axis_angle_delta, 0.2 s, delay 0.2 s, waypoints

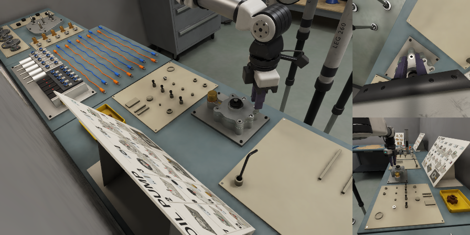R 525 192 73, 0 0 -100, 49 87 0, 21. Base. Camera 923 521 527, -28 -65 -71, -85 51 -13

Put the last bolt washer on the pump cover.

position: 2.4 -9.6 2.0; rotation: 0.49 0.23 -0.84 0.8
base: -0.1 0.0 0.0
